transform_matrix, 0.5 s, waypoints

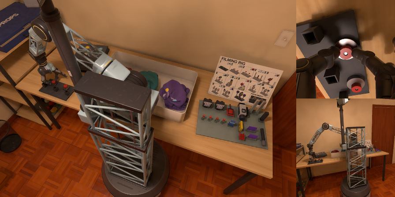R 200 775 48, 0 0 -100, 95 -32 0, 21, tips 0 -23 176, 30 95 176, 0 21 178, -30 98 175. Base. Camera -507 -310 1181, 57 22 -79, 36 -93 0
matrix: 0.324 0.946 -0.001 0.200 0.946 -0.324 0.000 0.775 0.000 -0.001 -1.000 0.048; gripper: 0.021; thumb: 0.000 -0.023 0.176; index: 0.030 0.095 0.176; middle: 0.000 0.021 0.178; ring: -0.030 0.098 0.175
base: 0.000 0.000 0.000

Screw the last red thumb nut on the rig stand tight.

matrix: 0.412 0.911 0.000 0.200 0.911 -0.412 0.001 0.774 0.001 0.000 -1.000 0.048; gripper: 0.006; thumb: 0.000 -0.003 0.168; middle: 0.000 -0.006 0.166
